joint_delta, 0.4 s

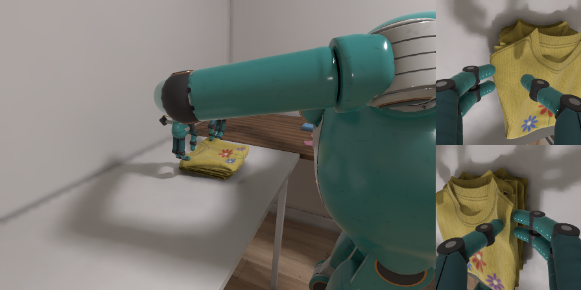R joints 73 52 -72 67 -68 62 -71, 565 -184 858, 4 48 -88, 3 -88 -48, 11, tips 0 -14 144, 12 14 145, -12 14 146. L joints 81 34 -73 72 -89 65 -39, 551 14 876, 7 -34 -94, -2 -94 34, 30, tips 0 24 145, 12 -24 146, -12 -24 146. Torso joints 486. Base. Camera 67 694 1229, 44 -82 -37, -88 -48 -1

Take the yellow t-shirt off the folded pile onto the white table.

R499501505502505499498490t500505501i500495501m500493501 L467534522539517471479500t500500501i500500501m500501500 B500500500
